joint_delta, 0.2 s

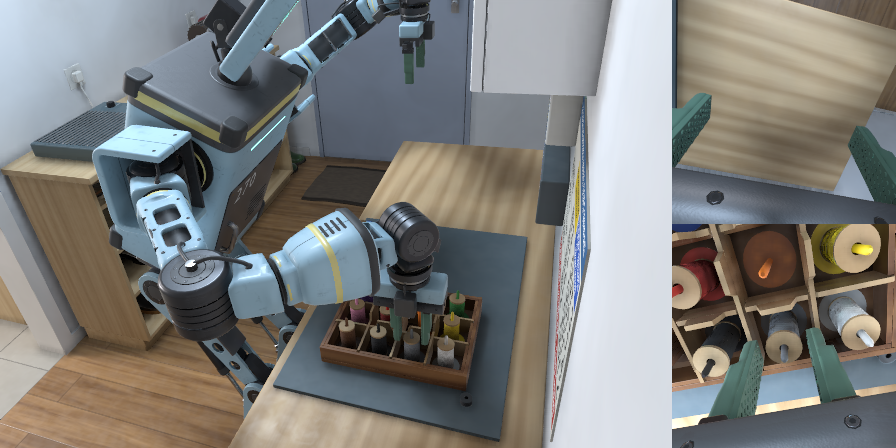R joints 112 51 -86 95 -92 92 -47, 537 -303 77, 1 0 -100, 100 2 1, 36. L joints 153 64 -94 109 -64 112 -130, 401 344 308, 0 0 -100, 0 100 0, 110. Torso joints 416. Base. Camera 700 -957 751, -33 77 -55, 94 33 -9

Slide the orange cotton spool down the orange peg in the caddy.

R518496511512514525516503
